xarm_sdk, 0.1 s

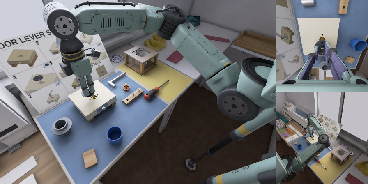R 672 300 131, 0 0 -100, -100 0 0, 18. Base. Camera 302 421 504, 44 -50 -75, -72 -69 4
arm.set_servo_cartesian([672.0, 300.1, 130.9, -179.9, -0.2, -90.0])
arm.set_gripper_position(127)
base.move(0.0, 0.0, 0.0)

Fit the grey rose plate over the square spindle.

arm.set_servo_cartesian([672.0, 286.0, 128.6, -180.1, -0.3, -90.0])
arm.set_gripper_position(0)
base.move(0.0, 0.1, 0.0)
